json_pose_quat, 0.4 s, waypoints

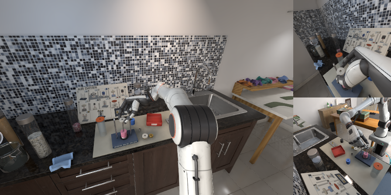R 638 139 168, -41 59 -69, 82 57 0, 18, tips 22 39 176, 22 94 177, 9 64 89, -14 60 80, -31 59 72. Camera 31 135 618, 86 -20 -46, -23 -97 0
{"arm": {"position": [0.638, 0.139, 0.168], "rotation": [0.346, -0.425, -0.816, -0.183], "gripper": 0.018, "thumb": [0.022, 0.039, 0.176], "index": [0.022, 0.094, 0.177], "middle": [0.009, 0.064, 0.089], "ring": [-0.014, 0.060, 0.080], "little": [-0.031, 0.059, 0.072]}}

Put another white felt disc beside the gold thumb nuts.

{"arm": {"position": [0.638, 0.133, 0.220], "rotation": [0.345, -0.429, -0.814, -0.184], "gripper": 0.003, "thumb": [0.022, 0.047, 0.174], "index": [0.023, 0.087, 0.176], "ring": [-0.014, 0.060, 0.079], "little": [-0.030, 0.059, 0.072]}}
